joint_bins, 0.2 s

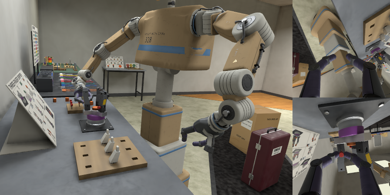R joints 42 42 -93 55 5 59 -33, 402 -201 120, 21 95 -24, -95 25 18, 9, tips 0 -13 146, 0 13 146. L joints 73 59 -124 61 -48 57 -129, 271 418 117, -19 -67 -72, 74 -58 34, 26, tips 0 21 146, 0 -21 147. Torso joints 665. Base. Camera 816 793 422, -63 -74 -24, -77 63 8

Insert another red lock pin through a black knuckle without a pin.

129 127 128 128 127 126 128 0 128 128 128 128 128 128 128 128 128 128 128 128 128 51 128 128 128 128 128 128 128 128 128 128
